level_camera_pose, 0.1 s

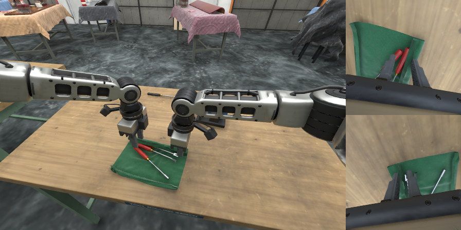R 29 441 293, -2 100 -3, -28 -4 -96, 17. L -130 434 334, -1 100 -7, 26 7 96, 35. Base. Camera 1325, 0 68 73, 100 0 0
R507610323498600497472496404017 L468609333499600493526507596035 B500500500

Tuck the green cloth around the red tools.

R509611323499600498471498404017 L470608333499600495529505596042
